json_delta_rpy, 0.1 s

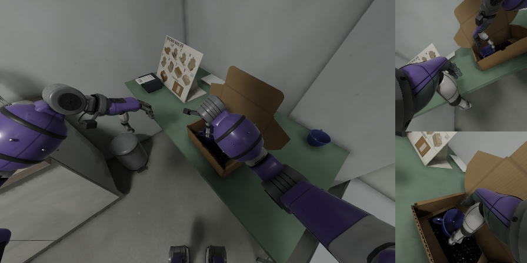R 534 -63 917, 1 0 -100, 93 -36 0, 90, tips 15 -7 124, 21 96 127, 4 101 125, -13 101 122. L 486 218 996, 12 -12 -99, -70 70 -17, 73, tips 15 -3 124, 21 -91 125, 4 -91 125, -12 -91 122. Base. Head 0 51. Camera 134 0 1370, 63 0 -77, 0 -100 0

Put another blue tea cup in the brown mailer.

{"right": {"position": {"x": 0.4, "y": -0.1, "z": 10.0}, "grip": 0.95}}
